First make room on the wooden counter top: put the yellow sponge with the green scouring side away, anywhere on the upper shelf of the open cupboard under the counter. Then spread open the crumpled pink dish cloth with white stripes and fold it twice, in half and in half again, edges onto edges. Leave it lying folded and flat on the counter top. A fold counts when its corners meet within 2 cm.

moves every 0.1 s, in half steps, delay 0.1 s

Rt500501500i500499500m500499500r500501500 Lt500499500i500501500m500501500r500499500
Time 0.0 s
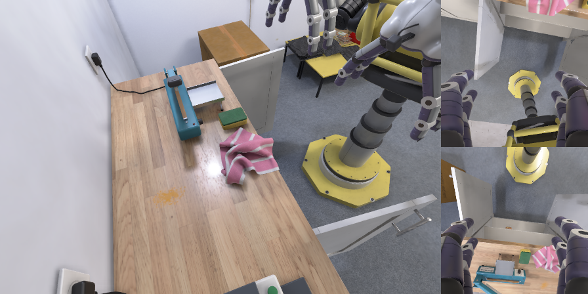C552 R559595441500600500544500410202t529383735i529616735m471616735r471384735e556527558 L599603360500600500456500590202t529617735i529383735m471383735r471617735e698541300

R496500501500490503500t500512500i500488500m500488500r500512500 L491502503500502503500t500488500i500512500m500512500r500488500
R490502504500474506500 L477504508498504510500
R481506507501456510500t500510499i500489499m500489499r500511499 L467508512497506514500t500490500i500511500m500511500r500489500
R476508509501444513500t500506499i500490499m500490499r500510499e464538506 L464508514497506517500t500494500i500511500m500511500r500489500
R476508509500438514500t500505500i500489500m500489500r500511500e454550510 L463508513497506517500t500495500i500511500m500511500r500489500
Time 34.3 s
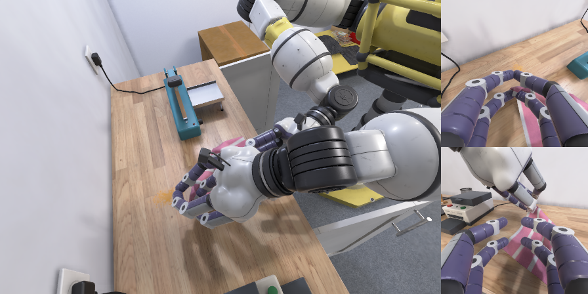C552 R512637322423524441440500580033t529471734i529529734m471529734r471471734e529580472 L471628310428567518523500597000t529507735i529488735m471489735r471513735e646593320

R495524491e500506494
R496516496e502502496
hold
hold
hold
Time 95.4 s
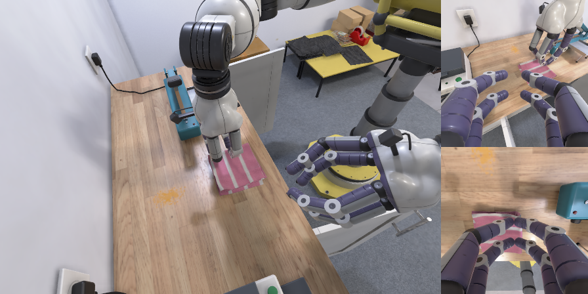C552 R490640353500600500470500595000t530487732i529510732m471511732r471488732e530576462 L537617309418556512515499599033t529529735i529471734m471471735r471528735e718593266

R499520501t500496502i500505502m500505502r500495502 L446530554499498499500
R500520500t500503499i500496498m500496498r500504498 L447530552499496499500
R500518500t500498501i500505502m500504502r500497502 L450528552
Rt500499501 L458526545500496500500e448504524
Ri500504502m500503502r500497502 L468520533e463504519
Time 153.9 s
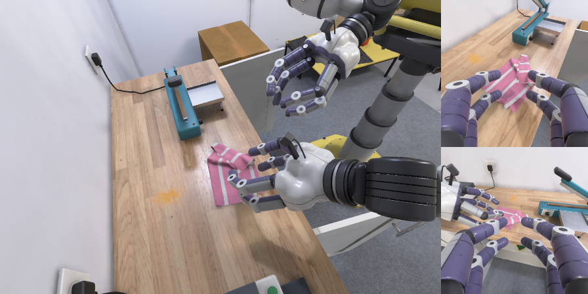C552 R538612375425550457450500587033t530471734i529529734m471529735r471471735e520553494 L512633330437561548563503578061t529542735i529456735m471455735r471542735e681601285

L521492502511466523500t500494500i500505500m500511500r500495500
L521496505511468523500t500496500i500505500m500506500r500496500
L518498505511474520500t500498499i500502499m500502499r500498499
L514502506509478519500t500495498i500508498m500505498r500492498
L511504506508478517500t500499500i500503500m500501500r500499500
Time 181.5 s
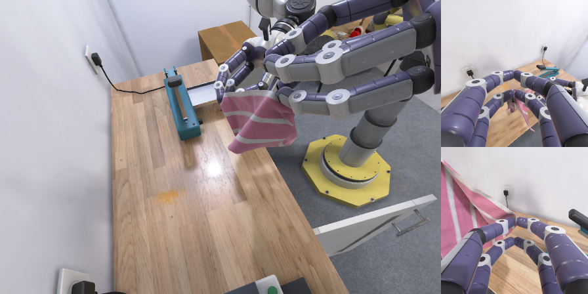C552 R500602364437531429426500567000t530492735i529515735m471508735r471490735e515556533 L522552322413543522525500597000t529507735i529489735m471488735r471512735e689583278

R492518518500502500500 L507502499501500499500
R495518515 L507500499
R494518517 L506500497
R494516517 L504502499
R495510510 L503502500
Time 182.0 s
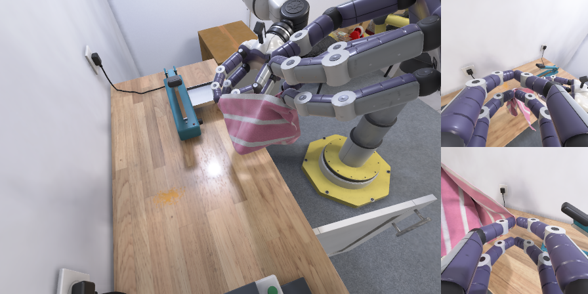C552 R497606369436531430426500567000t530492735i529515735m471508735r471490735e515559538 L524552322413544522525500597000t529507735i529489735m471488735r471512735e690583277

hold
hold
hold
hold
hold
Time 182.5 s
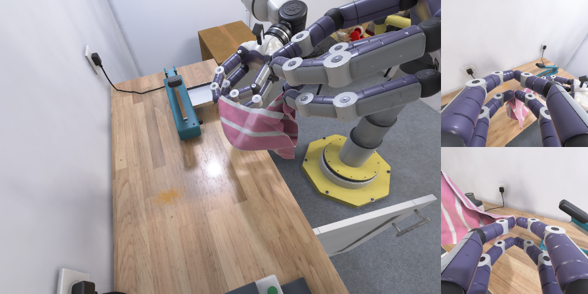C552 R497607370436531430426500567000t530492735i529515735m471508735r471490735e515560539 L524553322413544523525500597000t529507735i529489735m471488735r471512735e690584277

hold
hold
hold
hold
hold
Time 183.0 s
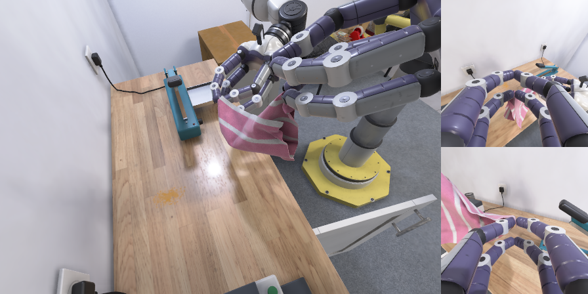C552 R497607370436531430426500568000t530492735i529515735m471508735r471490735e515560539 L524552322413544523525500597000t529507735i529489735m471488735r471512735e690584277

hold
hold
hold
hold
hold
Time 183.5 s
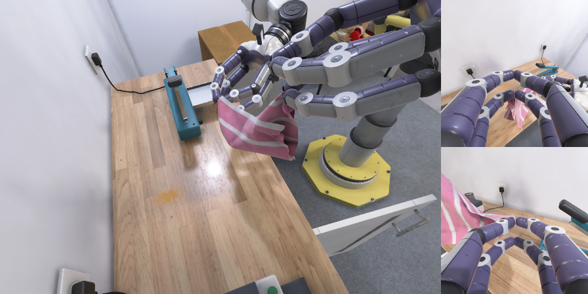C552 R497607370436531430426500568000t530492735i529515735m471508735r471490735e515560539 L524552322413544523525500597000t529507735i529489735m471488735r471512735e690584277

hold
hold
hold
hold
hold
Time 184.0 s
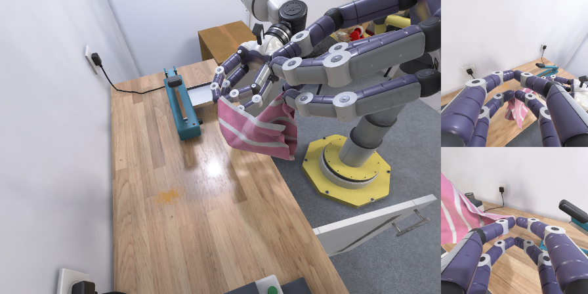C552 R497607370436531430426500568000t530492735i529515735m471508735r471490735e515560539 L524552322413544523525500597000t529507735i529489735m471488735r471512735e690584277

hold
hold
hold
hold
hold
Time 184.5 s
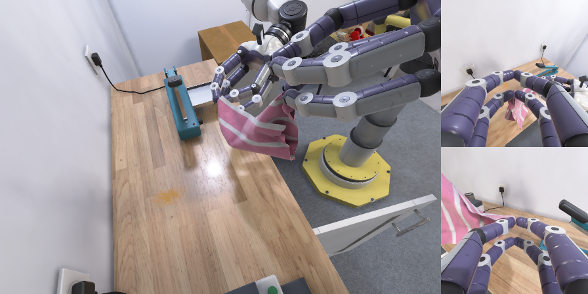C552 R497607370436531430426500568000t530492735i529515735m471508735r471490735e515560539 L524552322413544523525500597000t529507735i529489735m471488735r471512735e690584277

hold
hold
hold
hold
hold
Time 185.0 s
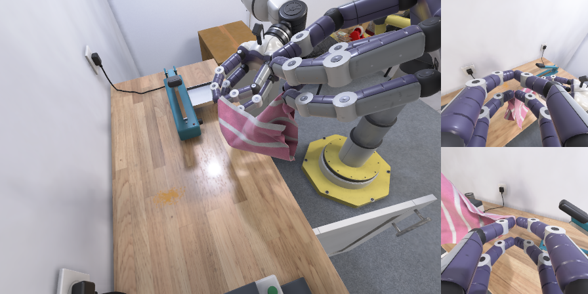C552 R497607370436531430426500568000t530492735i529515735m471508735r471490735e515560539 L524552322413544523525500597000t529507735i529489735m471488735r471512735e690584277

hold
hold
hold
hold
hold
hold
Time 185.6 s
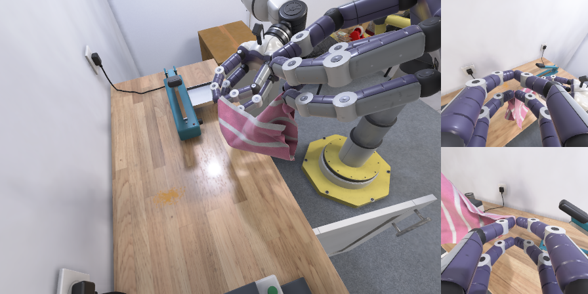C552 R497607370436531430426500568000t530492735i529515735m471508735r471490735e515560539 L524552322413544523525500597000t529507735i529489735m471488735r471512735e690584277

hold
hold
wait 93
R486504494501504499500 L491518508
R474510486503508497500 L483538516500498500500
R462514480503512497500e498490460 L475554520499496499500
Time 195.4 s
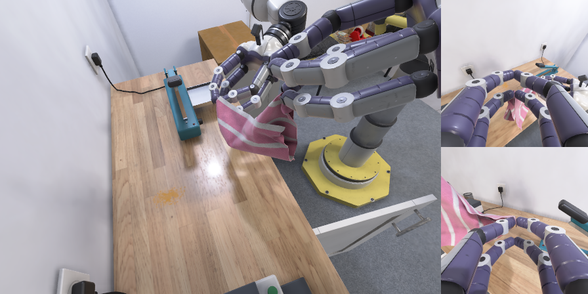C552 R495608369435532431428500569000t530492735i529515735m471508735r471490735e515560538 L523555323413544523525500597000t529507735i529489735m471488735r471512735e690584277

R460514480503514497500 L475558520499496499500
R461512479504514496500 L475558523499496499500
R460514480506514495500 L474560525501496499500
R458516479504516496500 L471560525501496499500
R458514479504516496500 L474562522499496499500
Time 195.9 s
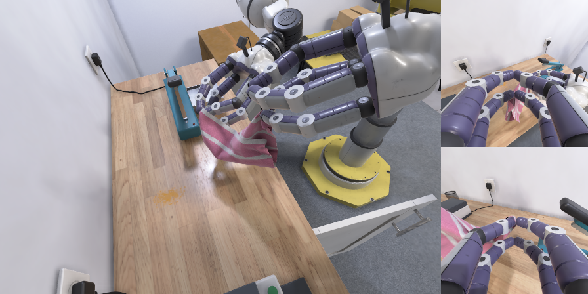C552 R483612364428537441437500577000t530492735i529515735m471508735r471490735e514559527 L516570329413546519521499598000t529507735i529489735m471488735r471512735e686590280

R461516479504514496500e501498452 L478560515499496499500
R462516478503512494500e503498453 L483560505499496499500
R471518478502510496500e503500459 L493556484500496500500
R478520480503508497500 L504552466500496500500
R484522483503504497500 L510544455500496500500
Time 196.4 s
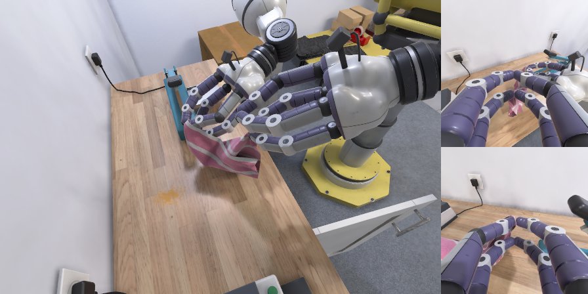C552 R474617359424542451446500584000t530492735i529515735m471508735r471490735e515559515 L511586329413547515517500598000t529507735i529489735m471488735r471512735e684597282

R485522484503504497500 L511544454500496500500
R485522484500504497500 L510544452500496500500
R486522480500504497500 L511544451500496500500
R486518483503504497500 L511544451500496500500
R488516484503504497500 L511540454500496500500
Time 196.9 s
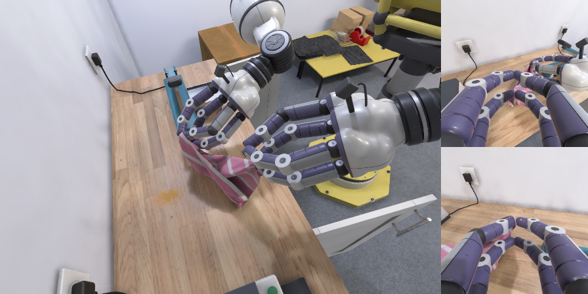C552 R470623354423545454449500586000t530492735i529515735m471508735r471490735e515561507 L514598316412547512514500599000t529507735i529489735m471488735r471512735e692604279

R491516484 L511540456500494500500
R491518484500502497500 L510538455
R493514484500502497500 L510536458500496500500
R495510483501502499500 L511536456500496500500
R493508484501502499500 L513534455500494500500
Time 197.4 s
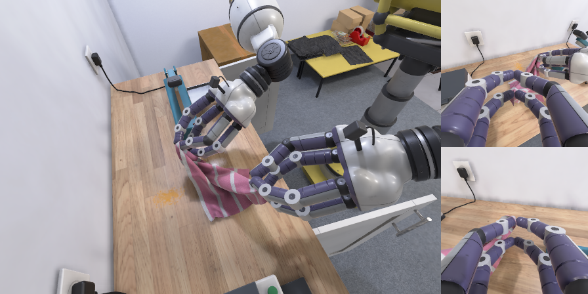C552 R467628350423548457451500587000t530492735i529515735m471508735r471490735e516563501 L517608305412547509510500599000t529507735i529489735m471488735r471512735e699610276

R493510484501502499500 L511534456
R496510484501502499500 L510534458500496500500
R495510486e505500479 L511534456500494500500
R495508486499502499500e505498482 L511530459
R495506489499502499500e503502486 L508526468500496500500
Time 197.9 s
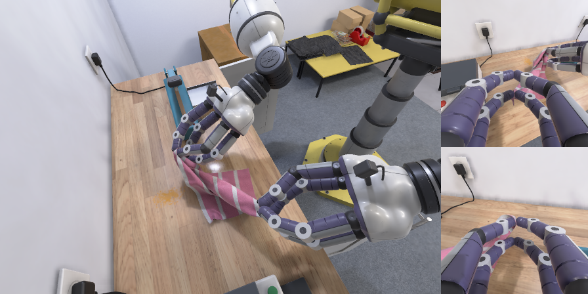C552 R465630346423549459453499588000t530492735i529515735m471508735r471490735e517564495 L520617293412546505506500600000t529507735i529489735m471488735r471512735e705614275

R499504493 L505516482
hold
hold
hold
hold
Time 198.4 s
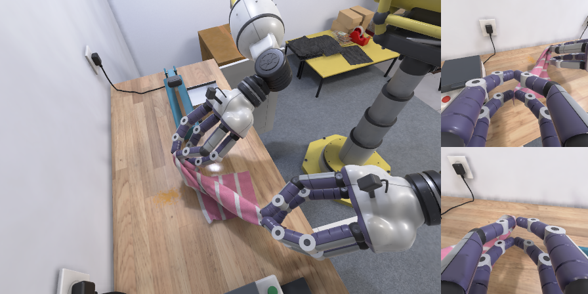C552 R465631344423550459453500588000t530492735i529515735m471508735r471490735e518564493 L521620290411546504505500600000t529507735i529489735m471488735r471512735e708616274

hold
hold
hold
hold
hold
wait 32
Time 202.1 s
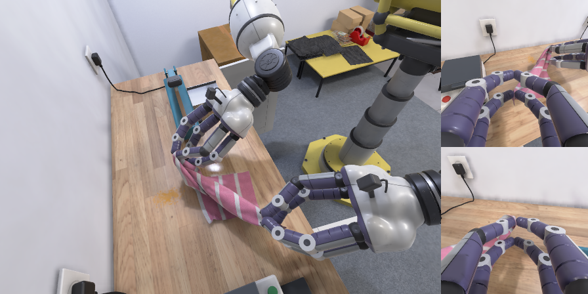C552 R465631344423550459453500588000t530492735i529515735m471508735r471490735e518564493 L521620290412546504505500600000t529507735i529489735m471488735r471512735e708615274

hold
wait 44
R500514500t500529484i500457477m500458475r500542476
R500530500t500518489i500470484m500471483r500528483
R500538500t500496496i500494494m500499494r500502494
R500534500t500481499i500512499m500518499r500483499
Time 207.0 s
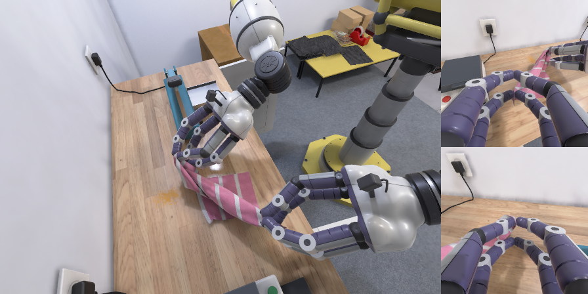C552 R465634344423550459453500588000t530492735i529515735m471509735r471490735e518566493 L521620290412546504505500600000t529507735i529489735m471488735r471512735e708615274

R500518500t500479501i500516501m500520501r500482501
R501506501t500483503i500517503 L500500500
R514494512t500495501i500507501r500493501
R528486523m500503500
R542478527500502500500
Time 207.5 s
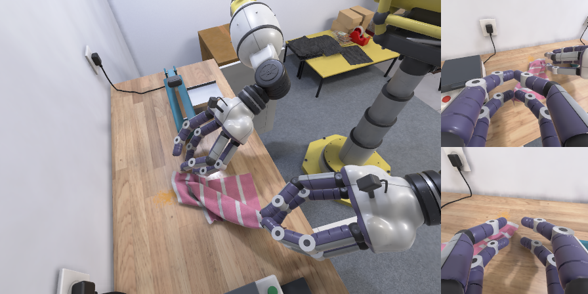C552 R466638345423549459453500588035t530469735i529530735m471528735r471472734e517568493 L521620289412546504505500600000t529507735i529489735m471488735r471512735e708615274

R552478526500504503500t500501500e501480504
R563476517498504507500e504480493
R572472515497506511500
R580472512495508513500
R585472505497510514500
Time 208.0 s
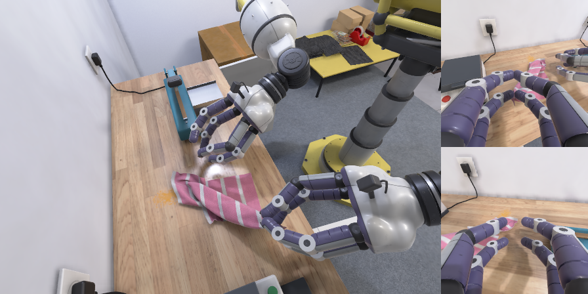C552 R481631351420545459455500589034t530471735i529530734m471529734r471471734e517565496 L521620289412546504505500600000t529507735i529489735m471488735r471512735e708616274

R585478491497512514500
R583488474495512515500e534476405
R573504456497510514500e550456384
R563510441498510513500e563454372
R554518435498508510500e566474377
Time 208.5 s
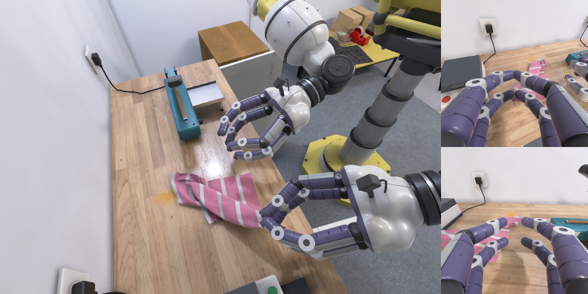C552 R502627348413532463461501592034t530471735i529530734m471530734r471471734e524560478 L521620290412546504505500600000t529507735i529489735m471488735r471512735e707616274

R549520435497506508500e567476390
R541518447498504507500e555490415
R531510460498504504500e539502442
R516506479e518506472
hold
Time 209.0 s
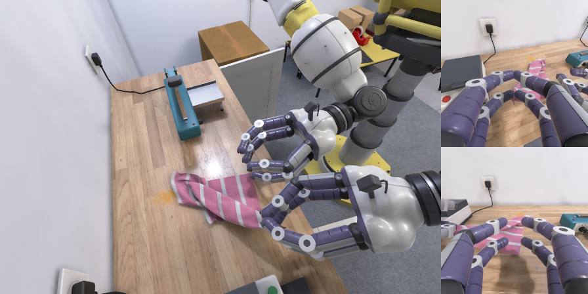C552 R513631334408524468467500594034t530471735i529530734m471530734r471471734e539556452 L521620289412547504505500600000t529507735i529489735m471488735r471512735e708616274

hold
hold
hold
hold
hold
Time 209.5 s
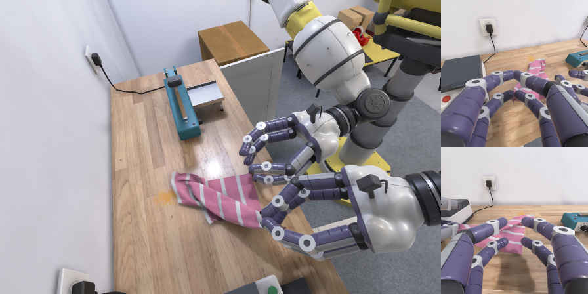C552 R513631333409524467467500594034t530471735i529530734m471530734r471471734e539556452 L521620289412546504505500600000t529507735i529489735m471488735r471512735e708616274

hold
hold
R500500500
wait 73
R497512497
R495522494501502501500
R495528491
R493528490500502500500
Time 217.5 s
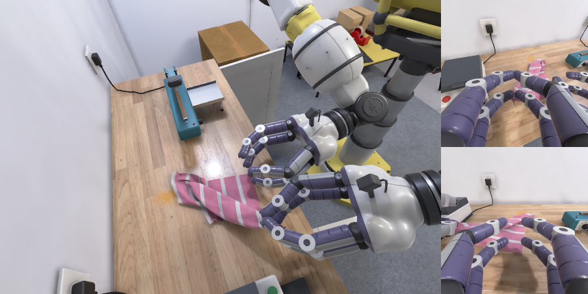C552 R513634332408524468467500595034t530471735i529530734m471530734r471471734e540558451 L521620289412546504505500600000t529507735i529489735m471488735r471512735e708616274

R493526493
R493526493500502500500
R495526491500502500500
R496522493500502500500
R496512496
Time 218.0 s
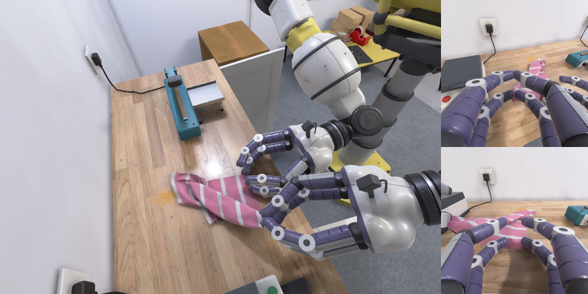C552 R511641330407524471470500595034t530471735i529530734m471530734r471471734e541564447 L521620289412547504504500600000t529507735i529489735m471488735r471512735e708615274

hold
hold
hold
hold
Rt500506500i500495500m500495500r500505500
R500502497
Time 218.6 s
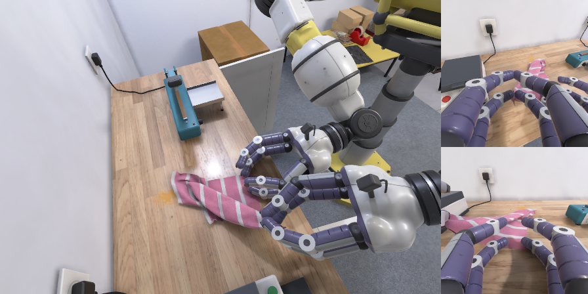C552 R511642330407524471470500595034t530471735i529530734m471530734r471471734e542565446 L521620289412546504505500600000t529507735i529489735m471488735r471512735e708616274

R502502496t500506500i500495500m500495500r500505500
R503502494t500506500i500495500m500495500r500505500
Rt500506500i500495500m500495500r500505500
R502502496t500506500i500495500m500495500r500505500
R502502496t500506500i500495500m500495500r500505500
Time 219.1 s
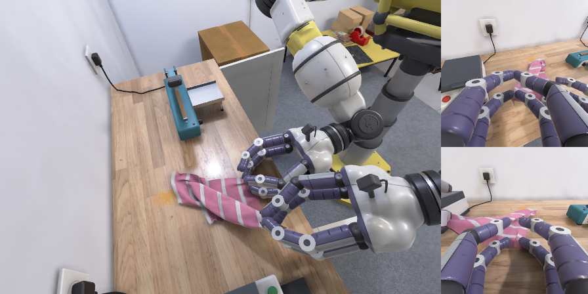C552 R511642329407524471470500595016t530481735i529522735m471522735r471478735e542565446 L521620289412546504505500600000t529507735i529489735m471488735r471512735e708616274

R502502496t500506500i500495500m500495500r500505500
R502502496t500506500i500495500m500495500r500505500
R502502496t500506500i500495500m500495500r500506500
R502502496t500506500i500495500m500495500r500506500
Rt500505500i500495500m500494500r500506500
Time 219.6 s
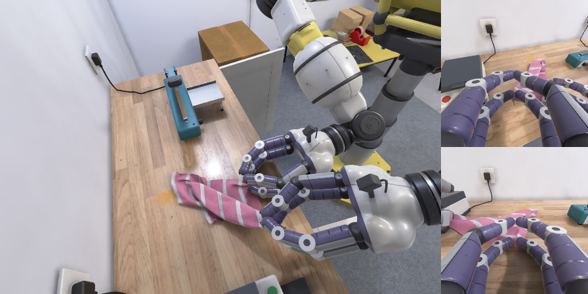C552 R511642327407524471470500595000t530490735i529515735m471515735r471485735e543565445 L521620289412546504505500600000t529507735i529489735m471488735r471512735e708616274

Ri500494499m500494499r500506499
R500502500t500503499i500493499m500494499r500507499
Ri500492498m500493499r500507499
Ri500491498m500498499r500502499
Rt500507496i500491496m500492496r500508496
Rt500513494i500483492m500484492r500517492
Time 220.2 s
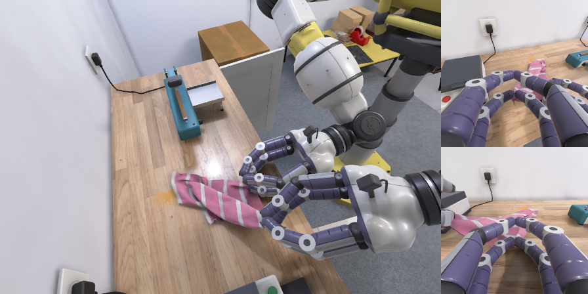C552 R512642327407524471470500595000t530491736i529512736m471512736r471489736e543565445 L521620290412546504505500600000t529507735i529489735m471488735r471512735e708616274

Rt500520491i500474487m500475488r500526488
Rt500527486i500462479m500464481r500537480
Rt500530483i500457475m500459477r500541476
Rt500530483
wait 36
R499502501t500525486i500462479m500464480r500536480
R498502504t500506494i500484490m500486491r500514491
R498502507t500485498i500509497m500511498r500488498
R498502507t500484499i500519500m500521500r500478500
R497502506t500480502m500523502r500476502
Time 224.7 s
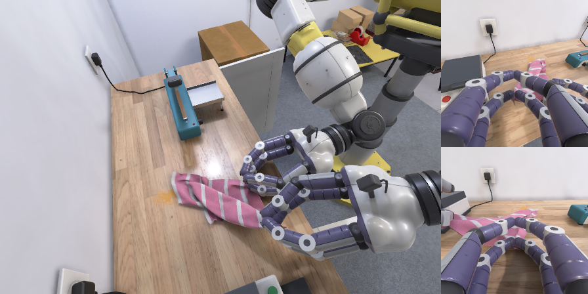C552 R511642328407524471470500595000t530489733i529512733m471511732r471490733e543565445 L521620289412546504505500600000t529507735i529489735m471488735r471512735e708616274

R497500506m500519503r500479502
R498502504m500512502r500487501
R498502504m500505501
R498502504i500501500m500496500
R497502506m500494499r500499501
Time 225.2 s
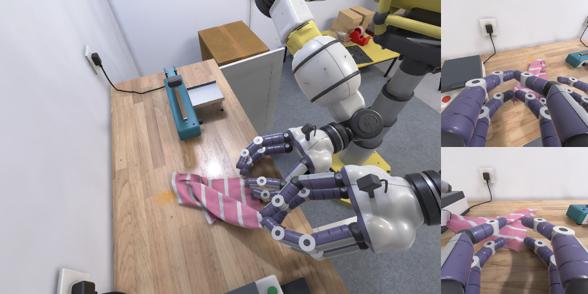C552 R511642329407524470470500595035t530470735i529530735m471538735r471463734e542565446 L521620290412546504505500600000t529507735i529489735m471488735r471512735e708616274

Rm500494500r500501501
Rm500497500r500503501
R500502500r500505500
Rr500505500
Rr500505499
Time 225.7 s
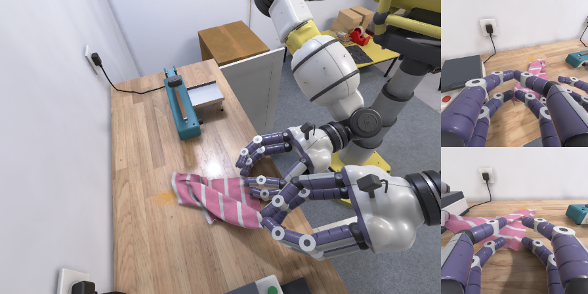C552 R511642330408524470470500595036t530469735i529531735m471531735r471464736e541565447 L521620289412546504505500600000t529507735i529489735m471488735r471512735e708616274

Rr500505499
Rr500505499
hold
hold
hold
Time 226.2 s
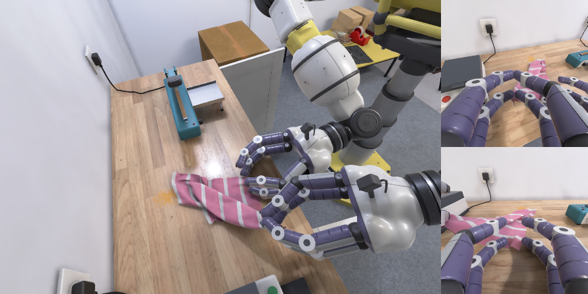C552 R511642330407524471470500595036t530469735i529531735m471531735r471470735e541565447 L521620290412546504505500600000t529507735i529489735m471488735r471512735e708616274

R500492500t500502500i500498500m500497500r500503500
R500482497t500504499i500496499m500495499r500504499
R502484487t500501500i500499500m500499500r500501500
R505494482t500501500i500499500m500499500
R505510485
R502518493
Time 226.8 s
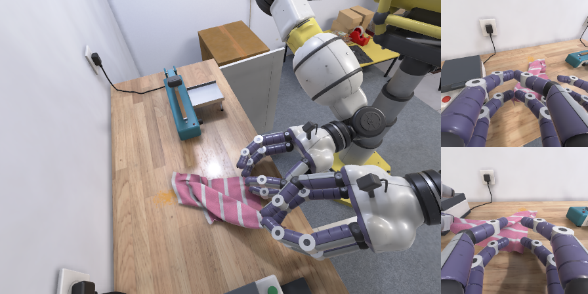C552 R511639328407524471470500595031t530472735i529529734m471528735r471472734e542564446 L521620289412546504505500600000t529507735i529489735m471488735r471512735e708615274

hold
R500504500t500499500
Rm500501500
hold
hold
Rt500503500i500498500m500498500r500502500
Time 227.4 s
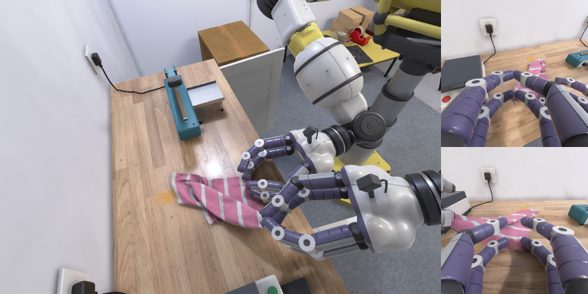C552 R511642327407524471470500595031t530471735i529528734m471528735r471472734e543566444 L521620289412546504505500600000t529507735i529489735m471488735r471512735e708615274

Rt500505500i500495500m500495500r500505500
R499502501t500505500m500495500
Rt500505500i500495500m500495500r500505500
Rt500505500i500495500m500495500r500505500
Rt500505500i500495500m500495500r500505500
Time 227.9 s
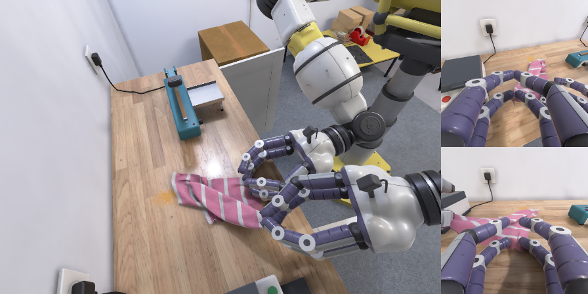C552 R511642327407524471470500595019t530478735i529523734m471523735r471477734e543566445 L521620290412546504505500600000t529507735i529489735m471488735r471512735e708616274

Rt500505500i500495500m500494500r500505500
Rt500505500i500495500m500494500r500505500
Rt500505500i500495500m500494500r500505500
Rt500505500i500495500m500494500r500505500
Rt500505500i500495500m500494500r500505500
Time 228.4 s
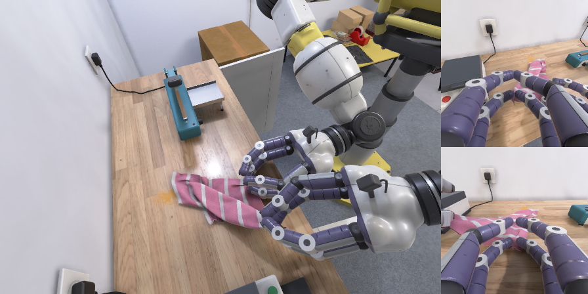C552 R511642327407524471470500595003t530486735i529515735m471515735r471485735e543566445 L521620289412546504505500600000t529507735i529489735m471488735r471512735e708616274

Rt500505500i500495500m500494499r500505500
Rt500505500i500495500m500493499r500506500
Rt500506499i500494499m500493499r500507499
Rt500505499i500493499m500497499r500503499
Rt500507497i500489496m500489495r500511495
Rt500517492i500476489m500476488r500524489
Rt500526486i500463480m500462480r500537480
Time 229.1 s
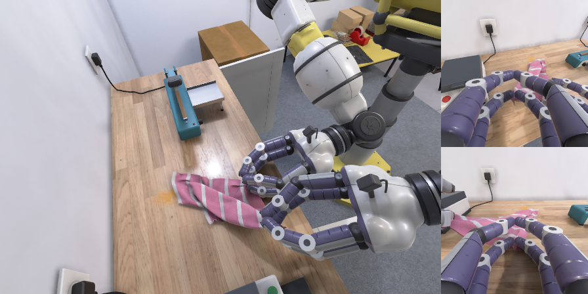C552 R511642327407524471470500595000t530492735i529511736m471512736r471488736e543566445 L521620289412546504505500600000t529507735i529489735m471488735r471512735e708616274

Rt500531483i500456474m500455474r500544475
R499502501
Ri500457475
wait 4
R500490500
R500476500
R500468500r500543475
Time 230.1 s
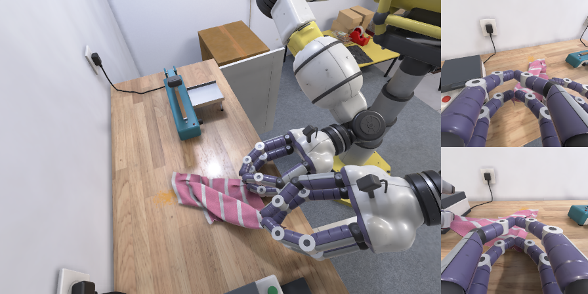C552 R511640327407524471470500595000t530493735i529511736m471510736r471489735e543565445 L521620289412546504505500600000t529507735i529489735m471488735r471512735e708616274

R499470501
R500484500
hold
hold
hold
